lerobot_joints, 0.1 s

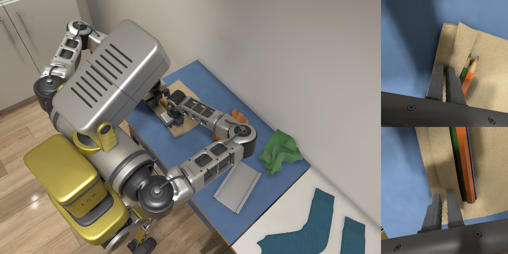R joints 90 14 -108 104 -99 66 10, 374 25 828, 7 13 -99, 99 -14 5, 10. L joints 84 45 -101 115 -102 74 153, 393 149 827, 5 -6 -100, 99 -14 6, 7. Torso joints 372. Base. Camera -84 -361 1789, 45 28 -85, 67 -73 11
{"right_j1.pos": 90.2, "right_j2.pos": 14.2, "right_j3.pos": -107.8, "right_j4.pos": 104.3, "right_j5.pos": -98.8, "right_j6.pos": 65.6, "right_j7.pos": 10.3, "right_grip.pos": 9, "left_j1.pos": 83.8, "left_j2.pos": 45.5, "left_j3.pos": -100.8, "left_j4.pos": 114.5, "left_j5.pos": -102.0, "left_j6.pos": 73.8, "left_j7.pos": 152.7, "left_grip.pos": 6, "t1.pos": 372.4, "forward.pos": 0.0, "left.pos": 0.0, "turn_left.pos": 0.0}

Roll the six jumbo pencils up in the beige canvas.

{"right_j1.pos": 89.9, "right_j2.pos": 14.5, "right_j3.pos": -107.6, "right_j4.pos": 103.6, "right_j5.pos": -98.5, "right_j6.pos": 65.2, "right_j7.pos": 9.4, "right_grip.pos": 14, "left_j1.pos": 83.7, "left_j2.pos": 45.2, "left_j3.pos": -100.7, "left_j4.pos": 113.5, "left_j5.pos": -101.2, "left_j6.pos": 73.9, "left_j7.pos": 151.9, "left_grip.pos": 13, "t1.pos": 372.2, "forward.pos": 0.1, "left.pos": 0.0, "turn_left.pos": 0.0}
